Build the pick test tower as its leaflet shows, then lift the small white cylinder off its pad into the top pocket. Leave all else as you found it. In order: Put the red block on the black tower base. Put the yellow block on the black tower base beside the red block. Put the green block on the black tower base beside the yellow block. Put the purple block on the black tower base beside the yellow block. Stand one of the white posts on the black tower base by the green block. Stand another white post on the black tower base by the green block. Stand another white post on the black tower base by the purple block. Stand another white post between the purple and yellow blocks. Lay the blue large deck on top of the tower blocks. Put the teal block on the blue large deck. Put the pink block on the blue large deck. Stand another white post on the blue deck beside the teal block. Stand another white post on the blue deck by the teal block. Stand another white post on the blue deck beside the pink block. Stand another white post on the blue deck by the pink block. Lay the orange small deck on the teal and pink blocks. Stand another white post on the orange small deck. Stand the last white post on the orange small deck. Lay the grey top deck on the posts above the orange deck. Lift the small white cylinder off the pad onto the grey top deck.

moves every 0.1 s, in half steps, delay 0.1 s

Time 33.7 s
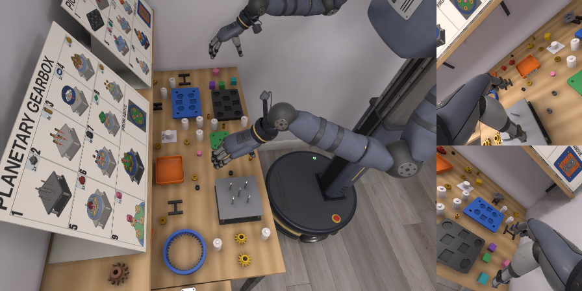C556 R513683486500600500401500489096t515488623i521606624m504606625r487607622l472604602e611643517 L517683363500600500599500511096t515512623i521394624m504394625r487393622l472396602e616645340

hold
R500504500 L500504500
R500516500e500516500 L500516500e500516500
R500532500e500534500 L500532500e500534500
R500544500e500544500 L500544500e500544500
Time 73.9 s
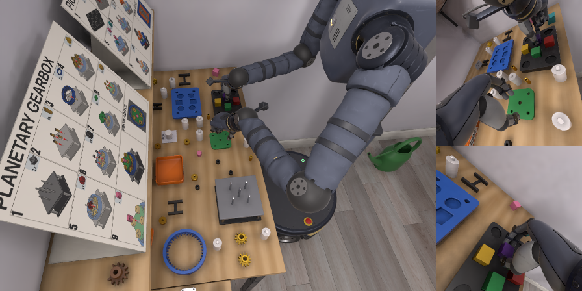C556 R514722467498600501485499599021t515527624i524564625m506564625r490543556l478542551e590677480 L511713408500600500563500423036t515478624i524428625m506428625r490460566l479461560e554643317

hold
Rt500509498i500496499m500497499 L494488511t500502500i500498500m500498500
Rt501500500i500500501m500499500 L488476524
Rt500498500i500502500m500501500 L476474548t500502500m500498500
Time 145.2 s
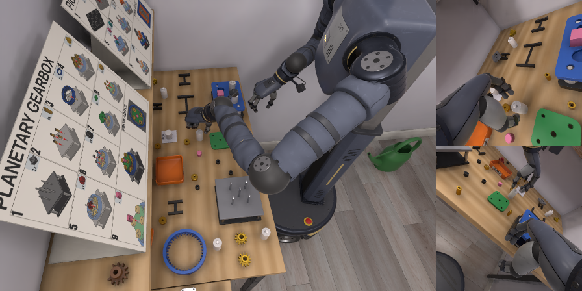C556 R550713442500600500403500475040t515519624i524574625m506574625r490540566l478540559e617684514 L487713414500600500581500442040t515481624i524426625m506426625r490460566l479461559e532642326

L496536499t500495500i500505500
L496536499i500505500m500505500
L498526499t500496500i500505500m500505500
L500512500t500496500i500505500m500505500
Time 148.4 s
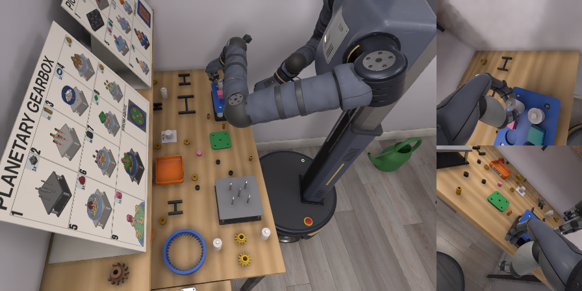C556 R550713442500600500403500475040t515519624i524574625m506574625r490540566l478540559e617684514 L507704468515599494580485442019t515472624i524437625m506438625r490457556l478458551e519644376

L495504503505500509500
L503506497508500519500
L512510492509500523500
L511508493507500516500
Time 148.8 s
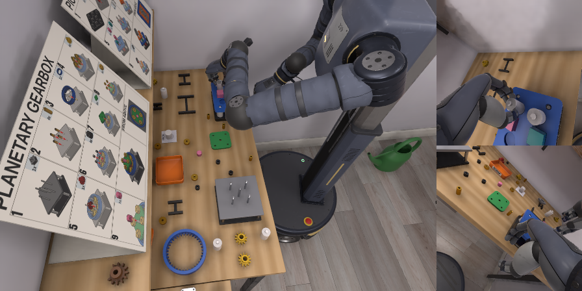C556 R550713442500600500403500475040t515519624i524574625m506574625r490540566l478540559e617684514 L506705468507600497581493442019t515472624i524437625m506438625r490457556l478458551e520646374

hold
hold
hold
Lt501491498i499504499m500504499
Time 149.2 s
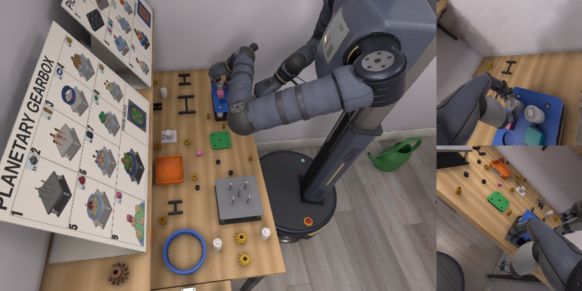C556 R550713442500600500403500475040t515519624i524574625m506574625r490540566l478540559e617684514 L507705468500600501581501442019t515472624i524437625m506438625r490457556l478458551e521648372

L500502500t500499500i500500501m500501500
Lt500502500i500499500m500499500
Lt500503500i500497500m500497500
Lt500503500i500496500m500496500
L502500501t500507500i500491500m500490500r500501502l500501501
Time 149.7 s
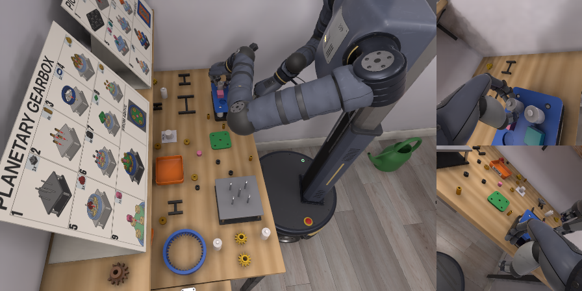C556 R550713442500600500403500475040t515519624i524574625m506574625r490540566l478540559e617684514 L507706468500600501581500442026t515475624i524434626m506435626r490457556l478458551e521648372

Lt500506500i500492500m500491500r500504504l501502505
Lt500504500r500501505l500502503
Li499498500r500501503l501502506
Lr500499504
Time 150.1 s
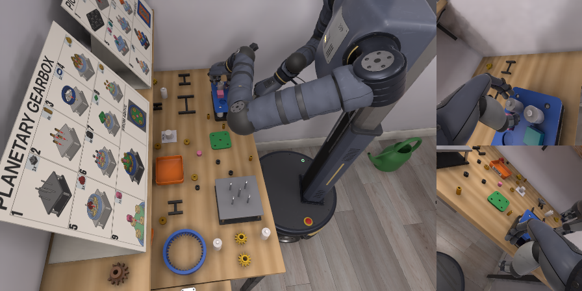C556 R550713442500600500403500475040t515519624i524574625m506574625r490540566l478540559e617684514 L508706468500600501581500442040t515481624i524426626m506426626r490459560l478460555e521648373

Lr500500504l501501504
L500498500
Lr500500502l500500501
L500496500
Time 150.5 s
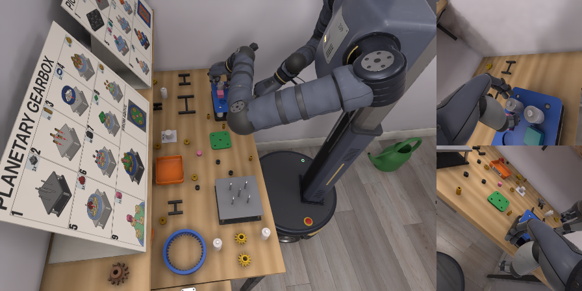C556 R550713442500600500403500475040t515519624i524574625m506574625r490540566l478540559e617684514 L507705468500600501581500442040t515481624i523426626m506426626r490459564l479461559e521648373

L501484498r500501501
L501464498r500501501
L499448479500496500500e488474480
L497442441500486500500r500500501e488470449
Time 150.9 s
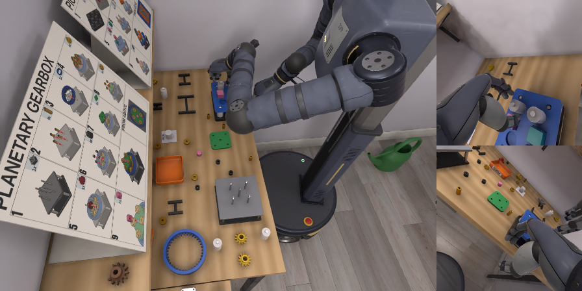C556 R550713442500600500403500475040t515519624i524574625m506574625r490540566l478540559e617684514 L508699466500600501582500443040t515481624i523426626m506426626r490460565l479461559e519645371

L496454404500478500500e496478419
L495474380500474500500e509490401
L498490369500470500500e519496394
L504500369498468499500e529496395
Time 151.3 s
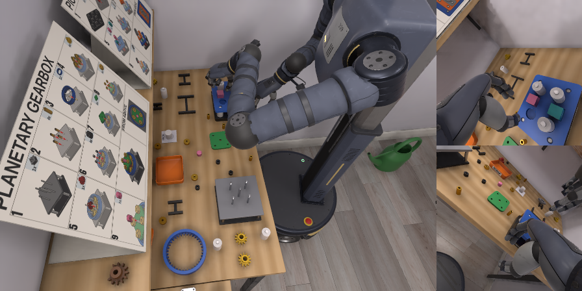C556 R550713442500600500403500475040t515519624i524574625m506574625r490540566l478540559e617684514 L507692443499600501591501459040t515481624i523426626m506426626r490460566l479461559e520642351

L504502372498470499500e538494397
L499500372498470499500e544488396
L494500371498468499500e550482398
L494498371498468499500e558478400
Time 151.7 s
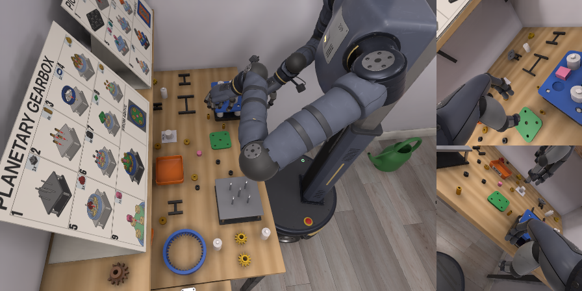C556 R550713442500600500403500475040t515519624i524574625m506574625r490540566l478540559e617684514 L506692415500600501598501481040t515481624i523426626m506426626r490460566l479461559e530639328

L496496373498470499500e564470405
L495494377500470500500e567462412
L496496378500470500500
L498498377498470499500
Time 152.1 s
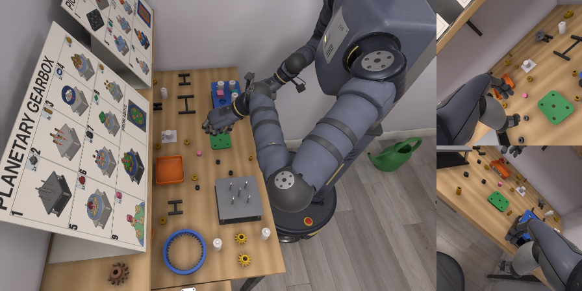C556 R550713442500600500403500475040t515519624i524574625m506574625r490540566l478540559e617684514 L505691388499600501600501504040t515481624i523426626m506426626r490460566l479461559e545632309

L497498374498470499500
L497496371498468499500
L498496369500468500500
L499494372499470502500
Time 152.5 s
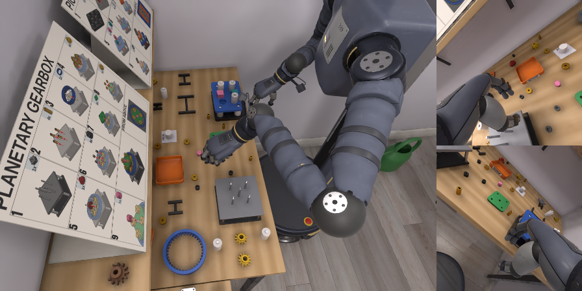C556 R550713442500600500403500475040t515519624i524574625m506574625r490540566l478540559e617684514 L505690364500600501597500524040t515481624i523426626m506426626r490460566l479461559e559625298

L499498375497470500500
L496504375498470499500
L494524378500472500500
L497552384500474500500
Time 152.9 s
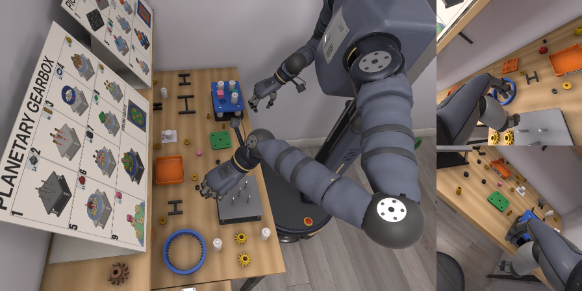C556 R550713442500600500403500475040t515519624i524574625m506574625r490540566l478540559e617684514 L504692333500600500588500547040t515481624i523426626m506426626r490460566l479461559e578613290

L501574395500476500500
L500584405500476500500
L501576423499482502500
L503558448499488502500
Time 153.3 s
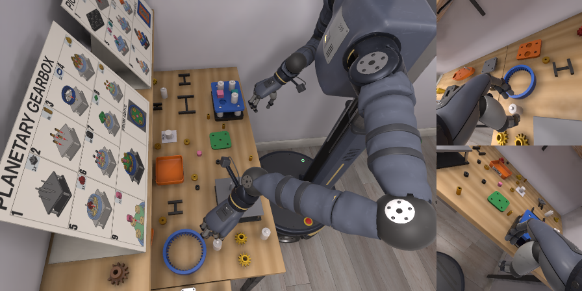C556 R550713442500600500403500475040t515519624i524574625m506574625r490540566l478540559e617684514 L504708312500600501579500561040t515481624i523426626m506426626r490460566l479461559e579614290

L503534474
L502514491498498499500
hold
hold
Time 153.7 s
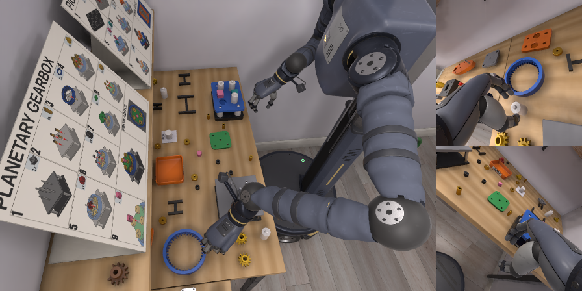C556 R550713442500600500403500475040t515519624i524574625m506574625r490540566l478540559e617684514 L504713309500600500577500563040t515481624i523426626m506426626r490460566l479461559e578616290

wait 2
L501502498t500495500i500506500m500506500
L503508497
L502524494t500495500i500507500m500506500
L502536494t500496500i500507500m500506500
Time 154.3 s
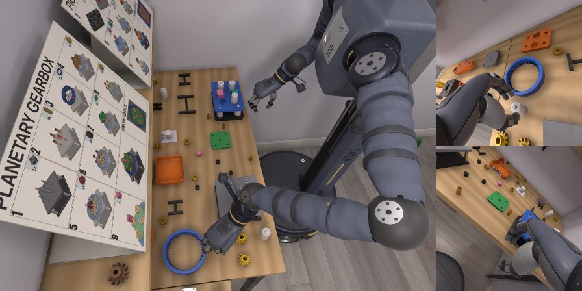C556 R550713442500600500403500475040t515519624i524574625m506574625r490540566l478540559e617684514 L504714308500600500578500563031t515477624i523431626m506431626r490460566l479461559e577616291

L501534496t500496500i500507500m500506500
L498524499t500496500i500507500m500506500
L499512502t500501500i500502499m500506499
Lt500496499i500503499m500502499
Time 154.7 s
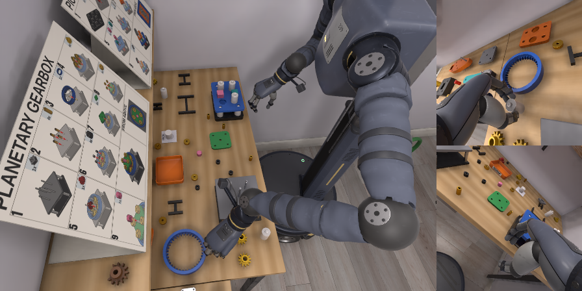C556 R550713442500600500403500475040t515519624i524574625m506574625r490540566l478540559e617684514 L504720308500600500578500563022t515475625i524438626m506437626r490460566l479461559e575619291

Lt501488497i499505498m500503498r500500498l500500498
L500498500t501481495i499508498m500505497r500500497l501500497
L499478504t501481495m500507497
L498452512i498509497m500508497r500500497l501499497
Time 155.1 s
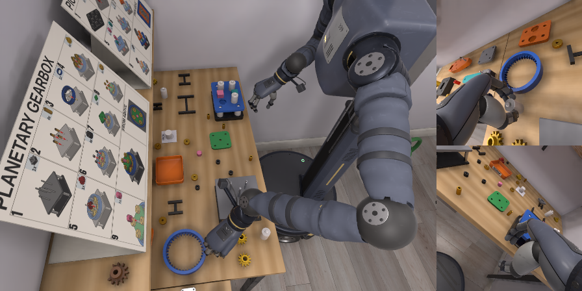C556 R550713442500600500403500475040t515519624i524574625m506574625r490540566l478540559e617684514 L504720308500600500578500563020t515473624i524439626m506437625r490460564l479461557e576619291

L502426530i498510497m499509497r500500497
L503412549l500500498
L504410565501500498500t502483495r500500497l500500498
L503414578503500497500
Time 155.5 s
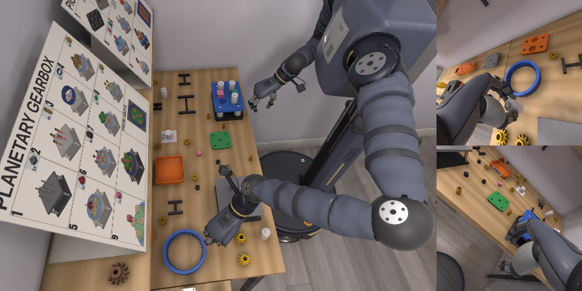C556 R550713442500600500403500475040t515519624i524574625m506574625r490540566l478540559e617684514 L505706314500600500577500563019t515473624i524439626m506438625r490460561l479460555e579614290

L499422592503500497500r500499497l500499498
L498432604503500497500e453518510
L497444611503500497500e434526518
L497458611503500497500r499499498l500499499e419528527
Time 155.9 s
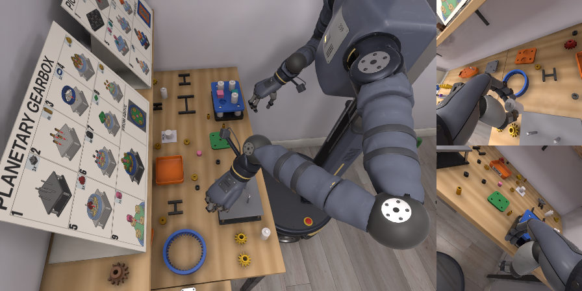C556 R550713442500600500403500475040t515519624i524574625m506574625r490540566l478540559e617684514 L505688336501600502577498563019t515473624i524439626m505438625r490459558l479460552e571616292

L503484616502500494500e406544539
L506502619e397550553
L508514620503500497500r500498499l500499499
L506512619503500497500
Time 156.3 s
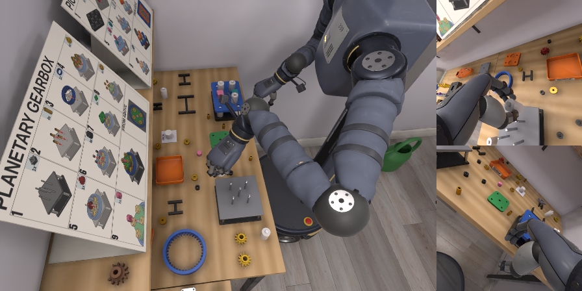C556 R550713442500600500403500475040t515519624i524574625m506574625r490540566l478540559e617684514 L506685361504600503577495563019t515473624i524439626m505438625r490458556l478459551e550626303

L505514620504500495500
L502512621504500495500e415546598
L504508622503500497500e414522605
L505506623503500497500e412490614
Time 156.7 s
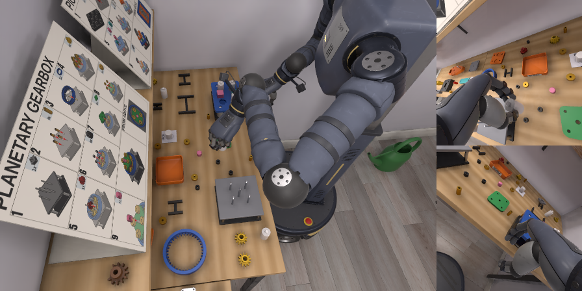C556 R550713442500600500403500475040t515519624i524574625m506574625r490540566l478540559e617684514 L507687384507600505577492563019t515473624i524439626m505438625r490457556l478458551e536635318

L504508625503500497500e414464621
L503510626503500497500e423450628
L502508623503500497500e439444631
L504506622503500497500e460464628
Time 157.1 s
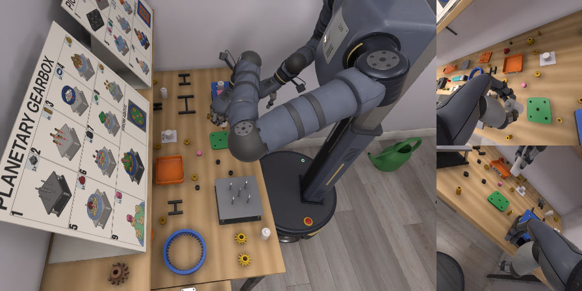C556 R550713442500600500403500475040t515519624i524574625m506574625r490540566l478540559e617684514 L508690414509599507577489563019t515473624i524439626m505438625r490457556l478458551e515626352

L505508620504502495500e482500620
L506516619e496518613
L505530610504500498500e506526606
L504542596504500498500e513530591
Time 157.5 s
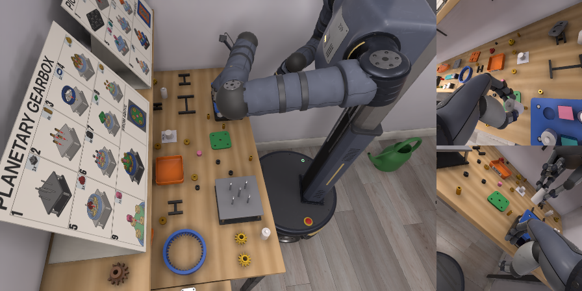C556 R550713442500600500403500475040t515519624i524574625m506574625r490540566l478540559e617684514 L509693440512599508577486563019t515473624i524439626m505438625r490457556l478458551e513628377

L503546557
L499542517
L498526496
L499510494
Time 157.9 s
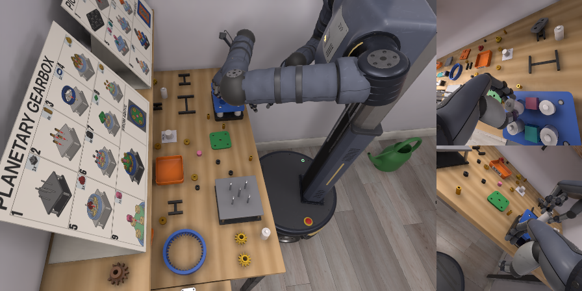C556 R550713442500600500403500475040t515519624i524574625m506574625r490540566l478540559e617684514 L510702450512599509576485563019t515473624i524439626m505438625r490457556l478458551e516633384

hold
hold
L496502502499500502500
L493504499497500503500
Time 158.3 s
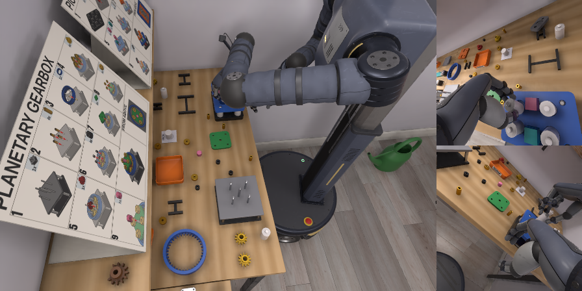C556 R550713442500600500403500475040t515519624i524574625m506574625r490540566l478540559e617684514 L510702450512599509576485563019t515473624i524439626m505438625r490457556l478458551e516633384

L494508498
L495512496
L495510496497500503500
L495506496494498508500
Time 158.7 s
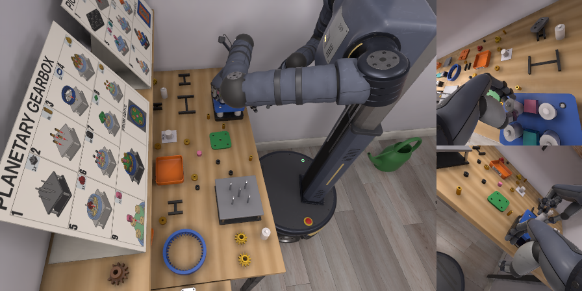C556 R550713442500600500403500475040t515519624i524574625m506574625r490540566l478540559e617684514 L508704450511599508577487563019t515473624i524439626m505438625r490457556l478458551e516634385

L503508503489500517500e510514526
L512510507485500521500e516526537
L512508507490500515500e514522530
L503504503495500506500
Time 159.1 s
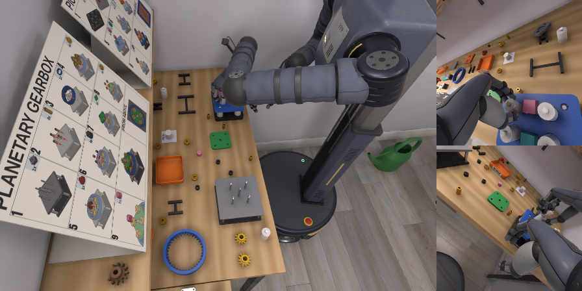C556 R550713442500600500403500475040t515519624i524574625m506574625r490540566l478540559e617684514 L509706450501600501577499563019t515473624i524439626m505438625r490457556l478458551e518637389

hold
hold
L499502502t501487497i498507498m501506498
Lt500496499i499502499m500502499
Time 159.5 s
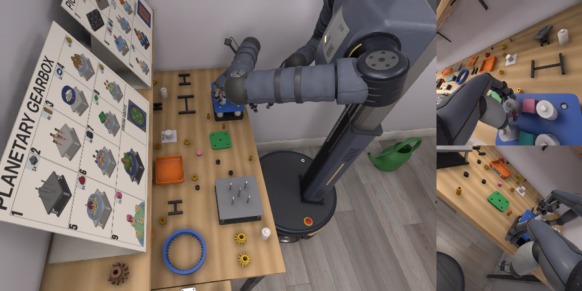C556 R550713442500600500403500475040t515519624i524574625m506574625r490540566l478540559e617684514 L509706450498600499577502563019t515473624i524439626m505438625r490457556l478458551e519637391

L500500500t500501500i500499500m500499500e504512495
Lt500502500i500498500m499498500
Lt500503500i500497500m500497500
Lt500504500i500496500m500496500
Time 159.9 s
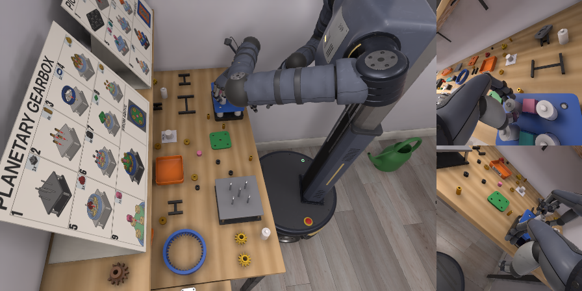C556 R550713442500600500403500475040t515519624i524574625m506574625r490540566l478540559e617684514 L509706450498600499577502563023t515475624i524438626m505437626r490457556l478458551e519639390

Lt500508500i500489500m500490500r500502504l500502503
Lt500504500m501491500r500501503l500501503
Lt500501500m501494500r500502507l501502506
Lr500501504l501501503
